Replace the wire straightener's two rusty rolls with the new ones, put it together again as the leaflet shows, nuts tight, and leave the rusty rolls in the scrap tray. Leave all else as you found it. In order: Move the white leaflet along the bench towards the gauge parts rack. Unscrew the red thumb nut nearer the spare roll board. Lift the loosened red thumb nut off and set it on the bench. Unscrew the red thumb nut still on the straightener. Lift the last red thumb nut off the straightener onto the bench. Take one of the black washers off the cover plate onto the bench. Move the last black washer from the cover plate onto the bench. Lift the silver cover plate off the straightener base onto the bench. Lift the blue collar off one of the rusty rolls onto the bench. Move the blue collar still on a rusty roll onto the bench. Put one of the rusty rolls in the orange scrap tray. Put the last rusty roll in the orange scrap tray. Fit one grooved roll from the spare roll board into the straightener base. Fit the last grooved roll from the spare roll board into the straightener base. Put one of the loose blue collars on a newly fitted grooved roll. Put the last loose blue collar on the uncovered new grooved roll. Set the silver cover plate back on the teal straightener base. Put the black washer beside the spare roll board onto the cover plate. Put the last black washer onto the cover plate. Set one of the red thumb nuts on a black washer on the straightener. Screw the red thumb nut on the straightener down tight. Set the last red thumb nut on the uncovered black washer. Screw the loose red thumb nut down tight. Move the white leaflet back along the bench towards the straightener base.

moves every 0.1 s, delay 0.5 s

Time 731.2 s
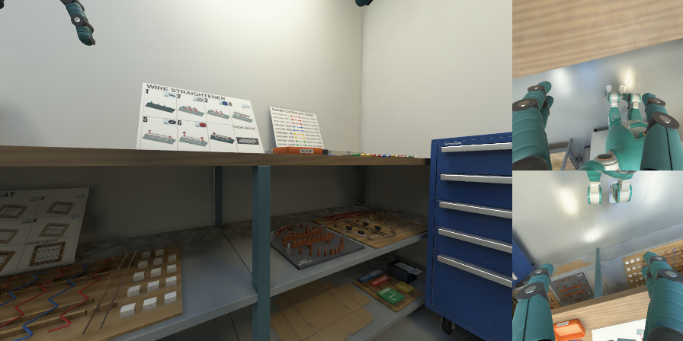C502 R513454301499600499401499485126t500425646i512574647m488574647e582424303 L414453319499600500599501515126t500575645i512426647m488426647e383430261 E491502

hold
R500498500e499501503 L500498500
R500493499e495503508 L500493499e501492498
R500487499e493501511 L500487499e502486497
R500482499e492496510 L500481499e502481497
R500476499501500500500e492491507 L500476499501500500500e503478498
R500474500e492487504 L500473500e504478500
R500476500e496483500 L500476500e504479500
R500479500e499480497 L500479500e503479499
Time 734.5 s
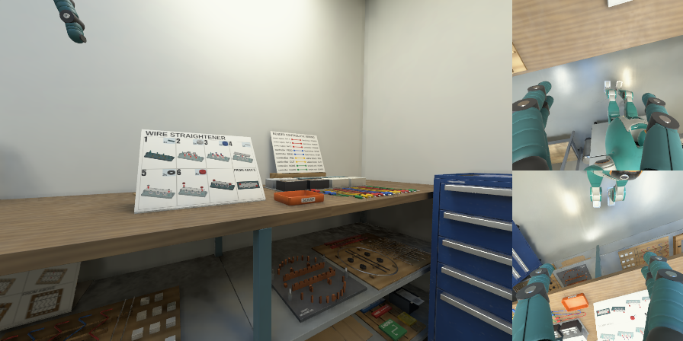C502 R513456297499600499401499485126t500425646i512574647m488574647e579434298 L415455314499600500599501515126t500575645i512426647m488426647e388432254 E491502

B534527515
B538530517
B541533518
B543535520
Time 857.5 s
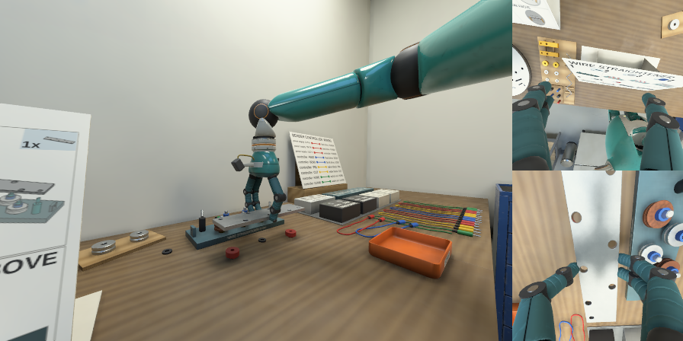C502 R505538356500600501441499581052t500466645i512535646m488535647e574463334 L384460255499600499575501566126t500575645i512426647m488426647e398436190 E459502

R500501500
R500500500
hold
R500501500t500521494i500483496m500483496
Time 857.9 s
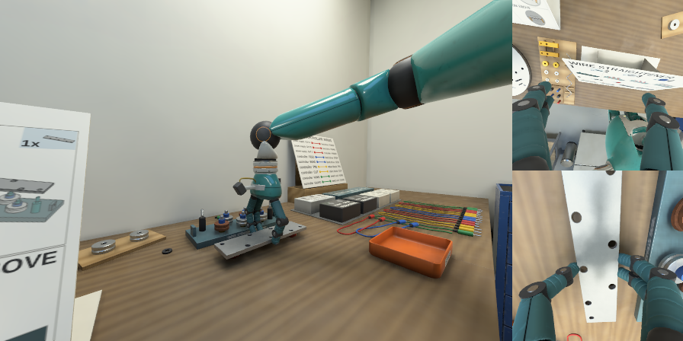C502 R505548355500600501440500580052t500466645i512534646m488535647e574466335 L384460254499600499575501566126t500575645i512426647m488426647e398436190 E459502

R500500500t500507499i500494499m500494499
Rt500499500i500501500m500501500
Rt500498500i500502500m500502500
Rt500497500i500503500m500503500
Rt500497500i500504500m500504500
Rt500496500
Ri500502500m500502500
hold
R500499500
R500496500
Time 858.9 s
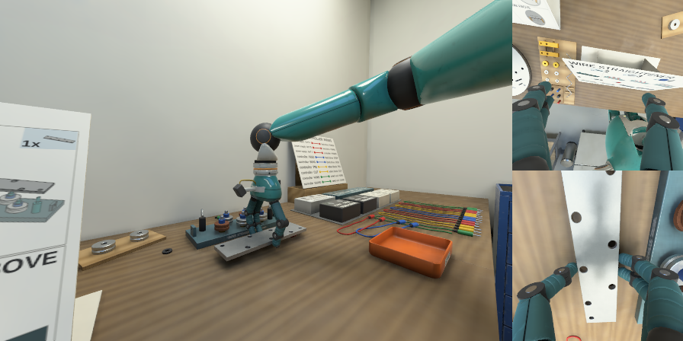C502 R505548355500600501440500580058t500462645i512538646m488538647e574467335 L384460255499600499575501566126t500575645i512426647m488426647e398436190 E459502

R500486500
R500477500
R500478500
R500485500
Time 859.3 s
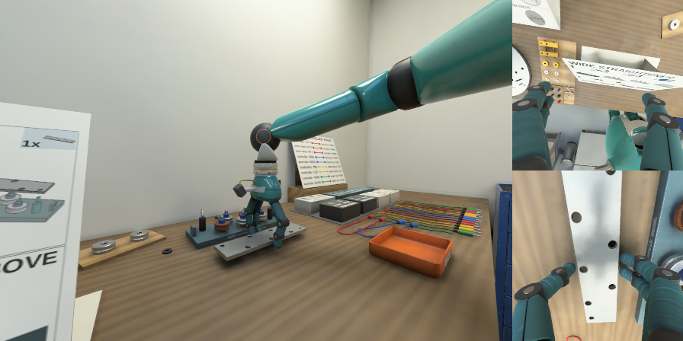C502 R505548355500600501440500580064t500459645i512540646m488540647e574467335 L384460255499600499575501566126t500575645i512426647m488426647e398436190 E459502

R500492500
hold
hold
hold
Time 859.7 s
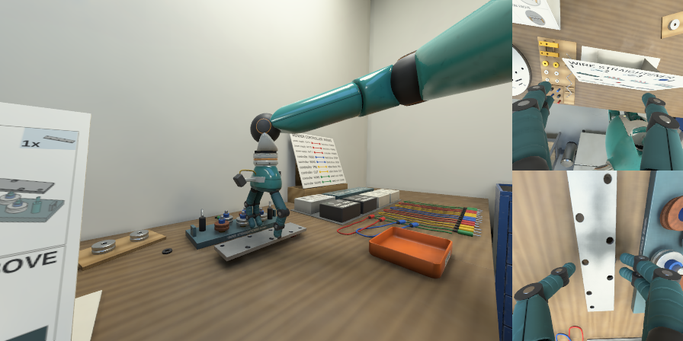C502 R505540355500600501440499580064t500459645i512540646m488540647e575464334 L384460254499600499575501566126t500575645i512426647m488426647e398436190 E459502

Rt500498501i500502501m500502501
Rt500490503i500510502m500510502
Rt500481503i500522502m500522502
Rt500473500i500528500m500524500
Ri500523498m500523498
Rt500486497
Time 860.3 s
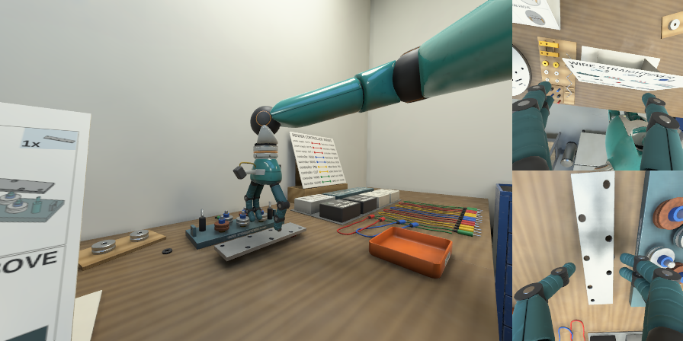C502 R505538355500600501440499580065t500458646i512540647m488541647e575463334 L384460254499600499575501566126t500575645i512426647m488426647e398436190 E459502

hold
hold
hold
R500499500t500511500i500492500m500492500
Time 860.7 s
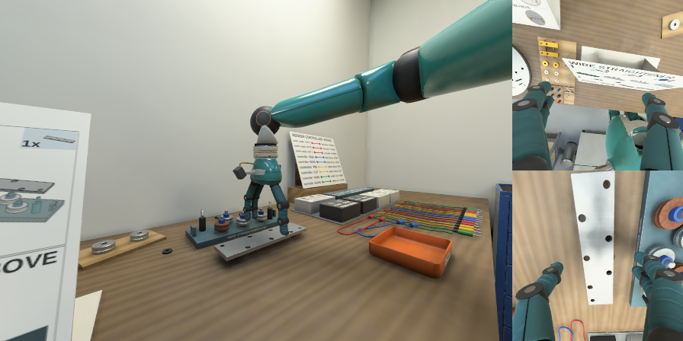C502 R505538355500600501440499580119t500432647i512569648m488567648e575463334 L384460254499600499575501566126t500575645i512426647m488426647e398436190 E459502

R500497500t500512500i500489500m500488500
R499495500t500511499i500489499m500490499
R498494501t500507499i500490499m500490499
R496493502t500506500i500489500m500489500
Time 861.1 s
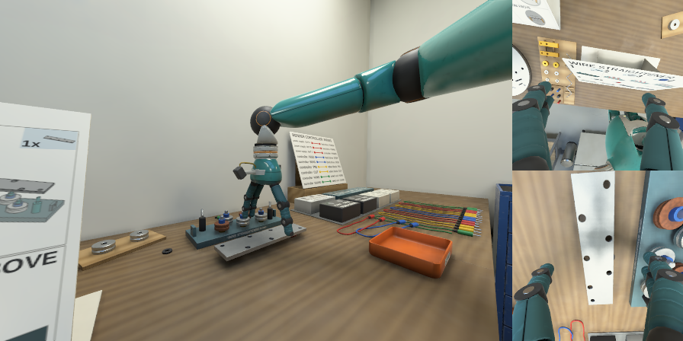C502 R505538355500600501440499580126t500425645i512573647m488574647e575464334 L384460254499600499575501566126t500575645i512426647m488426647e398436190 E459502

R494494502t500505500i500488500m500488500
R492496503t500506500i500488500m500488500
R490498504t500507500i500488495m500488496e489497502
R487499505t500508500i500488490m500488491
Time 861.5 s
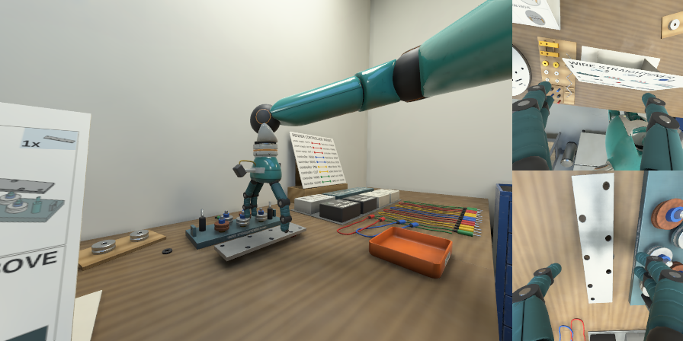C502 R505537355500600501440499580103t500439645i512559647m488560647e575463334 L384460254499600499575501566126t500575645i512426647m488426647e398436190 E459502

R485499506t500508500i500487485m500487485
R483500507t500509496i500489489m500489488
R482500507t500509492i500490494m500490493
R482500507t500509489i500490498m500490498
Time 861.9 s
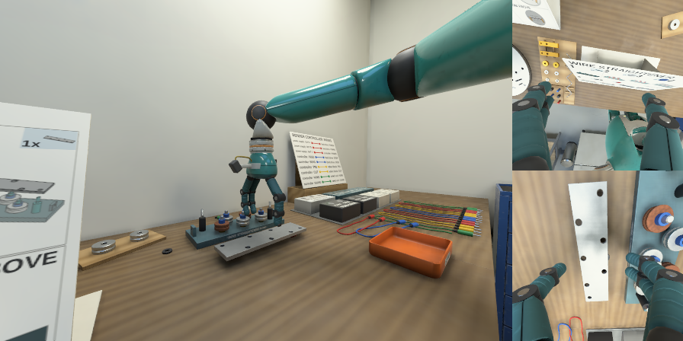C502 R501535357500600500440500580080t500447646i512544645m488545646e572462335 L384460254499600499575501566126t500575645i512426647m488426647e398436190 E459502

R482500507t500512487i500494499m500494499
R482500507t500510492i500495500m500495500
R483500507t500508496i500496500m500495500
R483500507t500506499m500496500
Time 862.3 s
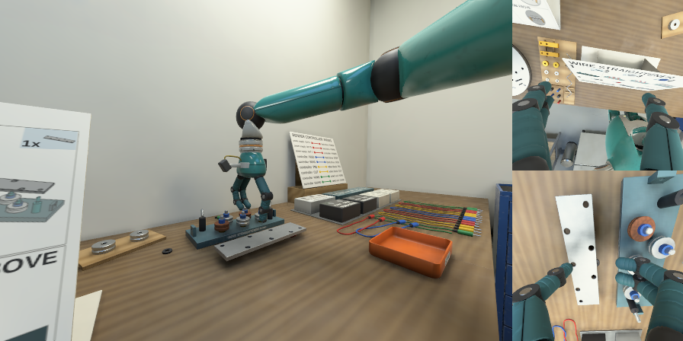C502 R493534360500600500440500580050t500460640i512527631m488528631e564463336 L384460254499600499575501566126t500575645i512426647m488426647e398436190 E459502

R484500507t500505500
R485500506m500500499
R486500505t500506498i500497498m500497498
R488500504t500503500i500499500m500500501
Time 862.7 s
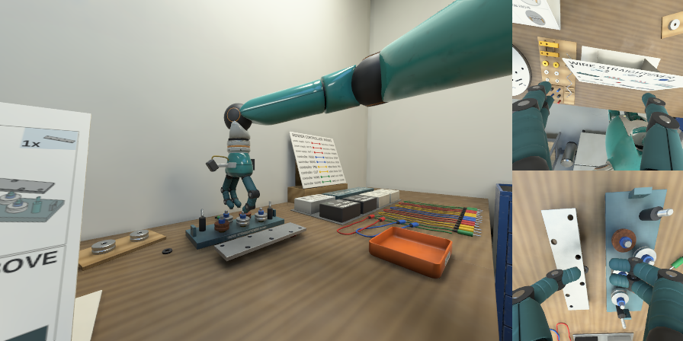C502 R487534363500600500440500580033t500471630i512521631m488521631e556465337 L384460254499600499575501566126t500575645i512426647m488426647e398436190 E459502

R490500504t500503499i500497499m500498500
R492501503t500507497i500494498m500494498
R494503503t500501500i500501500m500501500
R496504502i500503501
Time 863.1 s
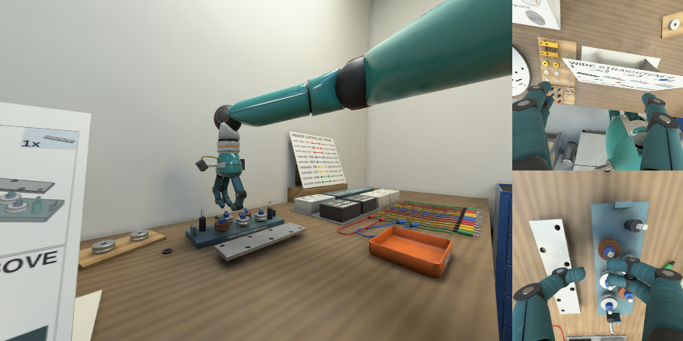C502 R479534365500600500440500580023t500478629i512518630m488518629e549466337 L384460254499600499575501566126t500575645i512426647m488426647e398436190 E459502

R497504501t500497502i500504502
R499503500
R500502500
hold
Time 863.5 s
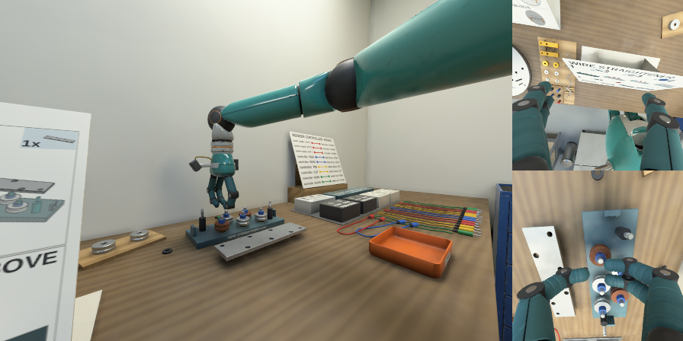C502 R476535367500600500440500580015t500483627i512515629m488515629e545467337 L384460254499600499575501566126t500575645i512426647m488426647e398436190 E459502

hold
hold
hold
hold
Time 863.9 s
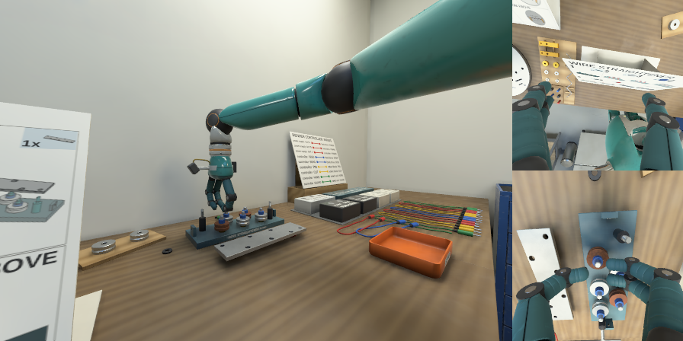C502 R476536367500600500440500580022t500480629i512519631m488519630e544468337 L384460254499600499575501566126t500575645i512426647m488426647e398436190 E459502

R500506500
R501512500e498502500
R501516500
R500516500
R500515499
R500508500
hold
R500501500
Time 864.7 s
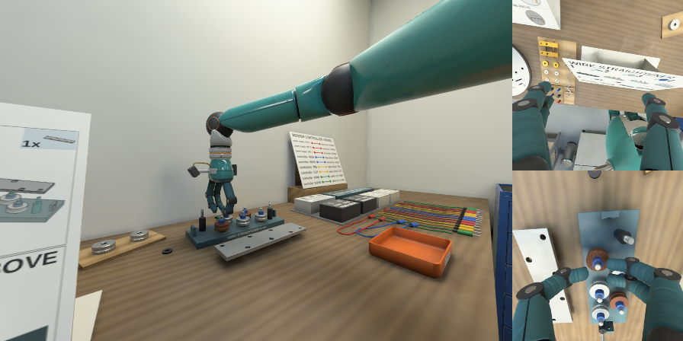C502 R476541367500600501440499580022t500480629i512519631m488519630e544470337 L384460254499600499575501566126t500575645i512426647m488426647e398436189 E459502

hold
hold
Rt500506500i500495500m500495500
hold
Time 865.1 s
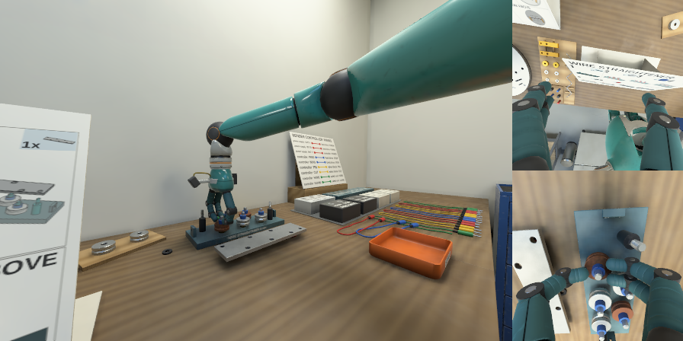C502 R476545367500600500440500580022t500480629i512519631m488519630e544472337 L384460254499600499575501566126t500575645i512426647m488426647e398436190 E459502

Ri500495500m500495500
Rt500503500i500495500m500495500
Ri500495500m500495500
Rt500497500i500495500m500495500
Ri500495500m500501500
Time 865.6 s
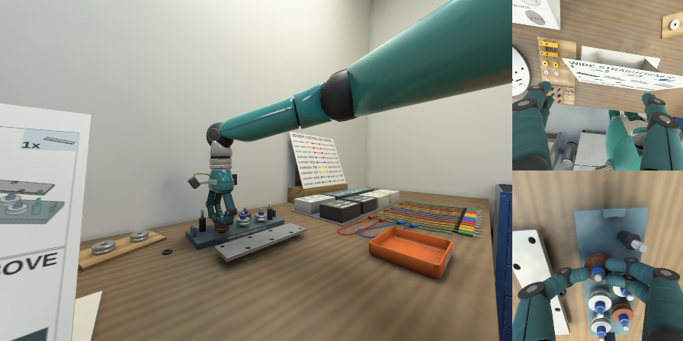C502 R476545367500600500440500580015t500484629i512516631m488516630e543472337 L384460254499600499575501566126t500575645i512426647m488426647e398436190 E459502

Ri500495500
Rt500502499i500499499m500499499
Rt500504498i500499498m500496499
Rt500505498i500499498
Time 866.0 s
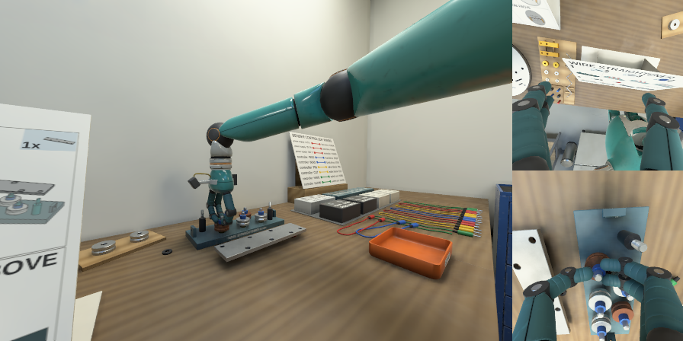C502 R476545367500600500440499580009t500485630i512510631m488511631e543472337 L384460254499600499575501566126t500575645i512426647m488426647e398436190 E459502

Rt500503499
Ri500498499m500497499
Rt500503499m500496498
R500496500
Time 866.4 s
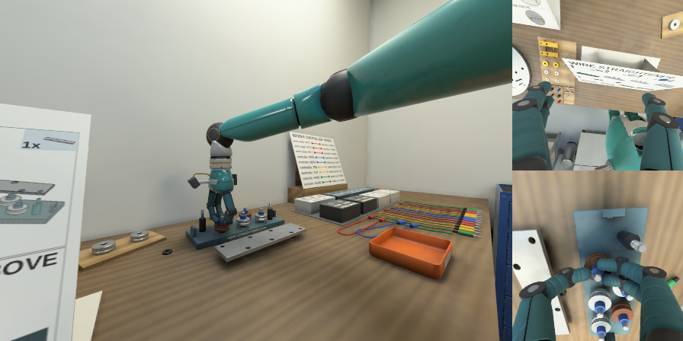C502 R476545367500600500440500580008t500485629i512508630m488511630e543472337 L384460254499600499575501566126t500575645i512426647m488426647e398436190 E459502

R500490500i500497499
R500483499
R500478499
R497481492
